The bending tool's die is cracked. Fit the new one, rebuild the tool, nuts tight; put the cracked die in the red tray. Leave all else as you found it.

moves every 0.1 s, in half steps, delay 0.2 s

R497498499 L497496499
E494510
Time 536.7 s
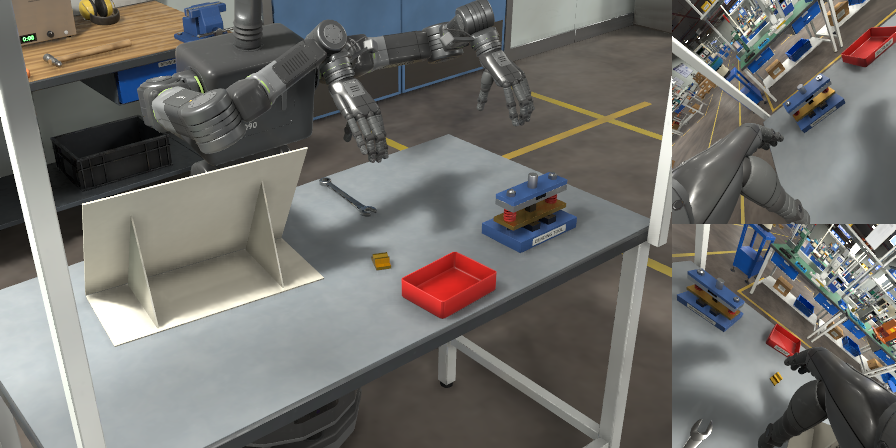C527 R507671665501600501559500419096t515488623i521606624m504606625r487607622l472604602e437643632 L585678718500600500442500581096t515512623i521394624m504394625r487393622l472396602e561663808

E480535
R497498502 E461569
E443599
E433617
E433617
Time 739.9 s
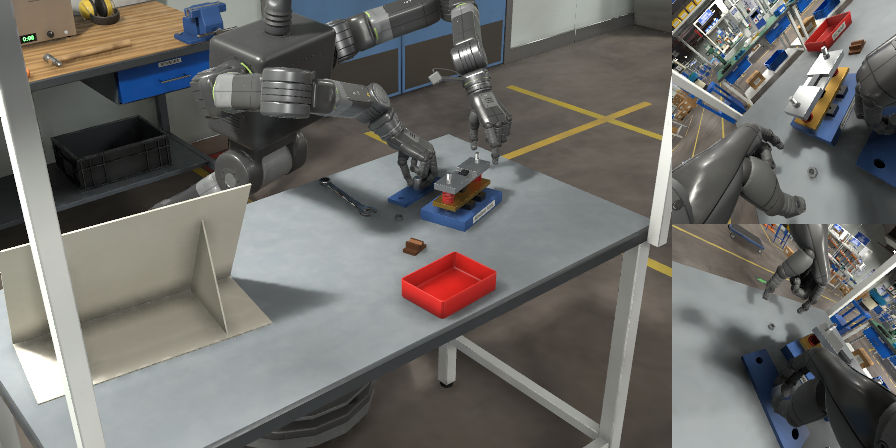C527 R537713708500600501599500489011t516533624i524561625m506558626r490542556l478542551e470637651 L579704723500600500459500591051t515498625i515408625m506457574r490460566l479461559e571638822

R499396498
R507394490m499490495
R519402476
R537424457
R555450441500498500500e498498501
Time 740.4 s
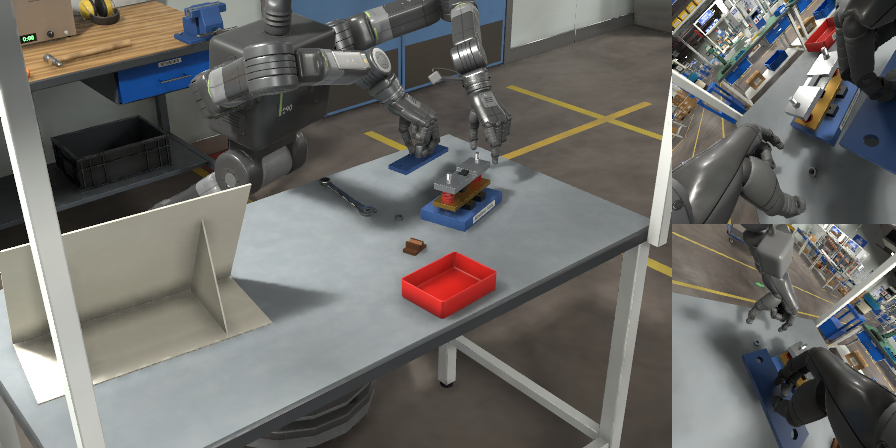C527 R539691706500600501599500489011t516534624i524561626m506558625r490542556l478542551e463625652 L579703723500600500459500591051t515498625i515408625m506457574r490460566l479461559e571638822

R565472431e507508500
R566482428500498500500
R557486437
R546494448499498498500
R528498467
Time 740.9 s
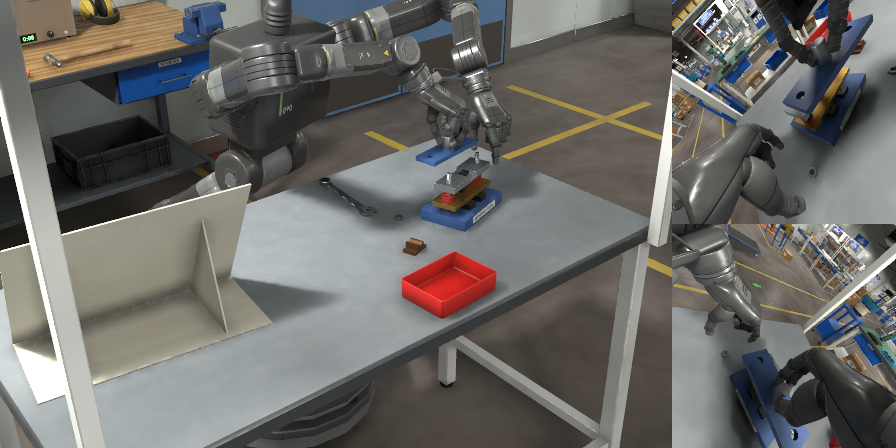C527 R554682691499600501599501490010t516534624i524561626m506558625r490542556l478542551e462625652 L579704723500600500459500591051t515498625i515408625m506457574r490460566l479461559e571638822

R512498486
hold
hold
R497494500
hold
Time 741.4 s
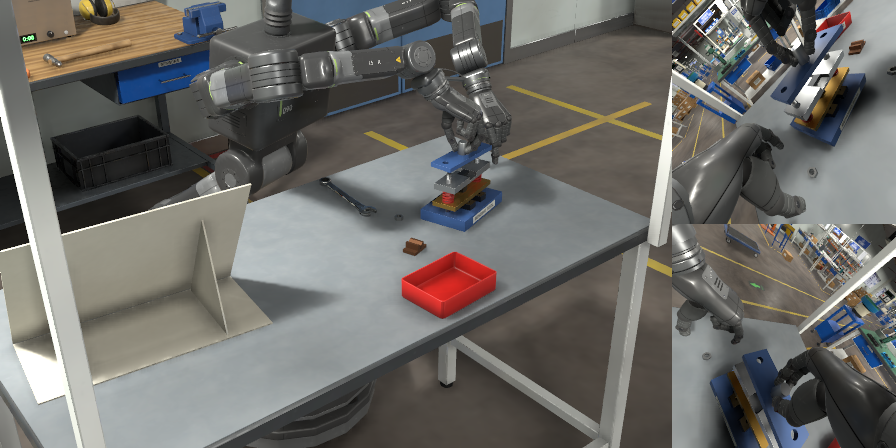C527 R559683685500600501600501491010t516534624i524561626m506558625r490542556l478542551e465628651 L579704723500600500459500591051t515498625i515408625m506457574r490460566l479461559e571638822

hold
R499498498499492496500
R500502500498484491500
R499506498500486493500
R497504500
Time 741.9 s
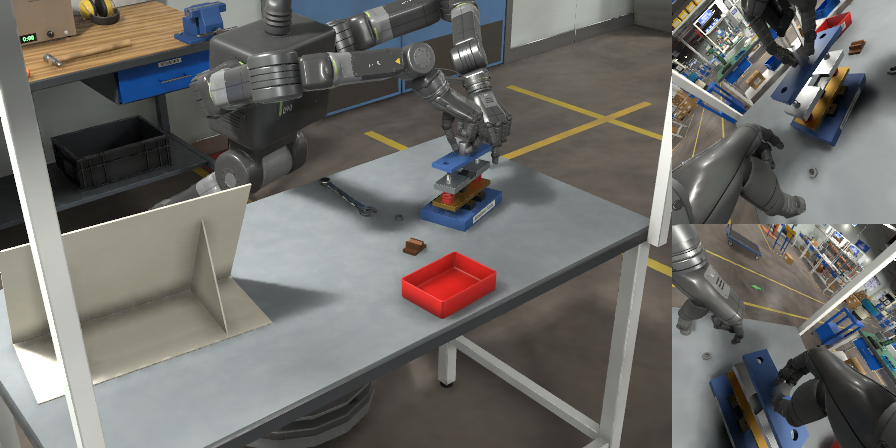C527 R560683685501600500600499494010t516534624i524561626m506558625r490542556l478542551e465629651 L579704723500600500459500591051t515498625i515408625m506457574r490460566l479461559e571638822

R496504501t500519493i497487495e500500500
R497504502e501498502
R497506502e502504499
R497512500e502506499
R497508500
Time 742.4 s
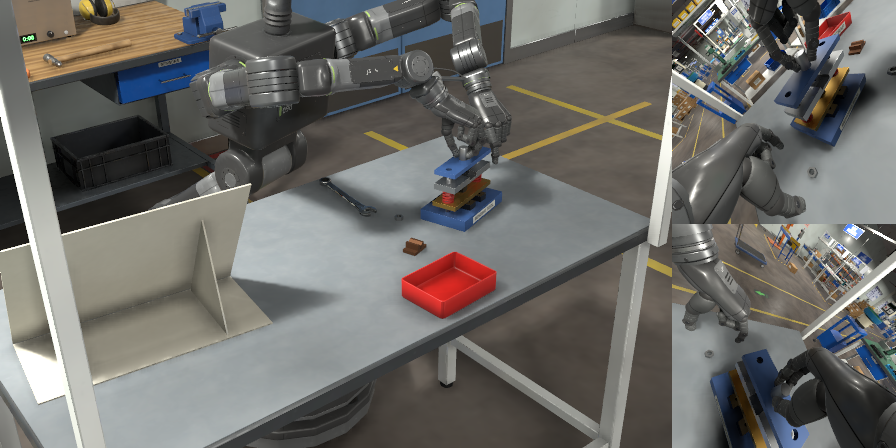C527 R560686684504600500600496499010t516534624i524561626m506558625r490542556l478542551e464631650 L579704723500600500459500591051t515498625i515408625m506457574r490460566l479461559e571638822

R497506500
R500500500
hold
R500496500500498500500
R498496501
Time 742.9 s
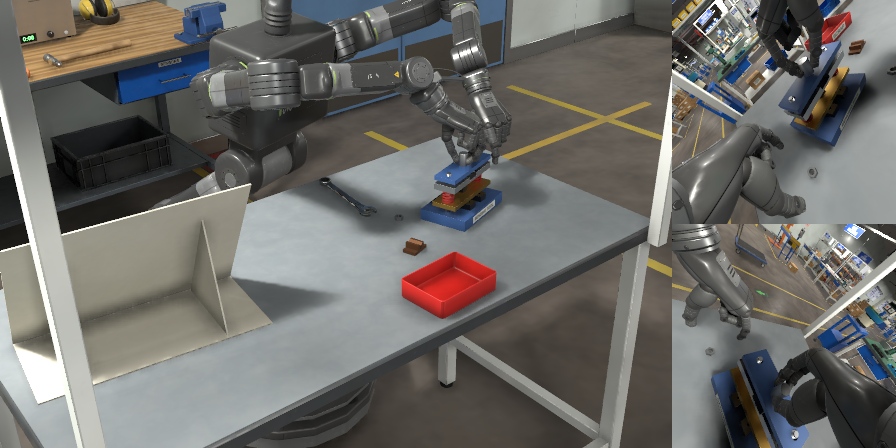C527 R560689684504600500600496499010t516534624i524561626m506558625r490542556l478542551e464632649 L579704723500600500459500591051t515498625i515408625m506457574r490460566l479461559e571638822

hold
R496496501
R494494499499502498500
R494494499
R496494498500504500500
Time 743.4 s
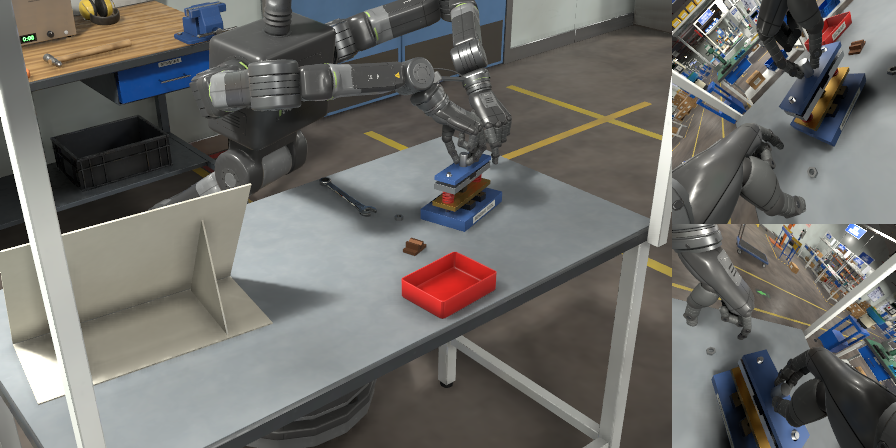C527 R560690685503600500600497499010t516534624i524561626m506558625r490542556l478542551e465632649 L579704723500600500459500591051t515498625i515408625m506457574r490460566l479461559e571638822

hold
R497494500500500500500
R497496500
R497498500502498499500
R496500501
